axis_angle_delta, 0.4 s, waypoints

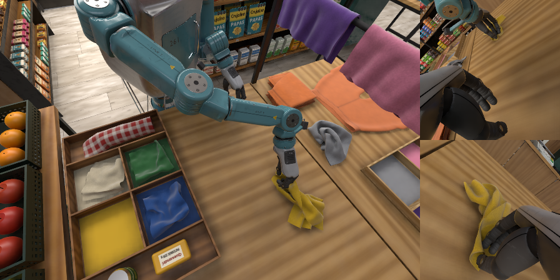R 698 -185 764, 1 -1 -100, 67 -74 2, 11, tips 16 35 123, 21 61 124, 4 62 124. L 395 5 804, 9 -1 -100, -97 22 -9, 30, tips 15 -24 124, 21 -70 125, 4 -69 125. Base. Camera 599 -538 1379, -26 47 -85, 85 53 4

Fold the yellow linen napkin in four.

right position: -0.1 0.1 -0.4; rotation: 0.46 0.88 -0.13 0.3; gripper: 1.2; thumb: 0.0 0.0 0.0; index: 0.0 -0.2 0.0; middle: 0.0 -0.2 0.0
left position: 0.0 0.0 0.0; gripper: 3.1; thumb: 0.0 0.0 0.0; index: 0.0 0.0 0.0; middle: 0.0 0.0 0.0
base: 0.0 0.0 0.0
